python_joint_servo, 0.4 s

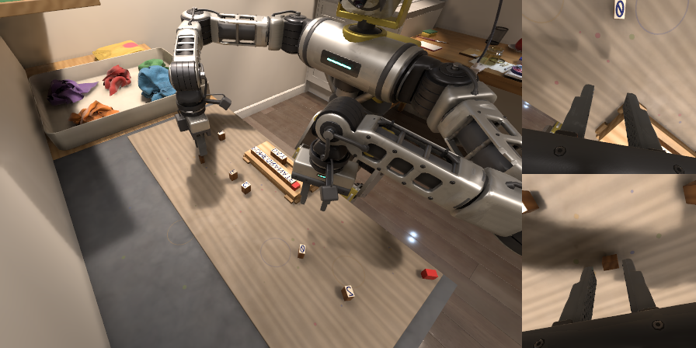R joints 94 42 -96 102 -88 86 -108, 445 -165 63, 0 0 -100, 20 98 0, 31. L joints 81 53 -74 126 91 -100 -79, 349 181 94, 0 -1 -100, 48 -88 0, 34. Torso joints 323. Base. Camera 640 348 513, -43 -53 -73, -78 62 2
right.servo_j([1.635, 0.727, -1.669, 1.784, -1.537, 1.506, -1.886])
right.gripper.move(0.031)
left.servo_j([1.419, 0.918, -1.299, 2.194, 1.587, -1.742, -1.378])
left.gripper.move(0.034)
torso.move(0.323)
base.move(0.000, 0.000, 0.000)

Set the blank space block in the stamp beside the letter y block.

left.servo_j([1.403, 1.036, -1.278, 2.123, 1.578, -1.744, -1.852])
left.gripper.move(0.031)
